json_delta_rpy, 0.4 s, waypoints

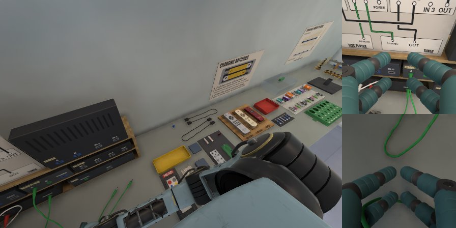R 343 184 848, 41 56 -72, 81 -59 0, 4, tips 19 -11 130, 19 9 130, -19 9 130, -19 -9 130. L 471 299 1097, 95 -8 -31, -9 -100 0, 19, tips 19 18 131, 19 -18 131, -19 -18 131, -19 18 131. Base. Head -40 46. Camera 114 -49 1538, 53 -45 -72, -64 -77 0

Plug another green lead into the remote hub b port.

{"right": {"position": {"x": -6.4, "y": -20.5, "z": 40.4}, "rotation": {"roll": -5.8, "pitch": 4.3, "yaw": -0.3}, "grip": 0.29, "thumb": {"thumb_x": 0.0, "thumb_y": -11.9, "thumb_z": 1.1}, "index": {"index_x": 0.0, "index_y": 13.2, "index_z": 1.1}, "middle": {"middle_x": 0.0, "middle_y": 13.1, "middle_z": 1.1}, "ring": {"ring_x": 0.0, "ring_y": -13.3, "ring_z": 1.1}}, "left": {"position": {"x": -0.1, "y": -0.3, "z": 0.2}, "thumb": {"thumb_x": 0.0, "thumb_y": -0.7, "thumb_z": -0.3}, "index": {"index_x": 0.0, "index_y": 0.8, "index_z": -0.1}, "middle": {"middle_x": 0.0, "middle_y": 0.4, "middle_z": -0.1}, "ring": {"ring_x": 0.0, "ring_y": 0.1, "ring_z": -0.1}}, "base": {"forward": 0.1, "left": 0.0, "turn_left": 0.0}, "head": {"pan": 0.1, "tilt": 0.0}}
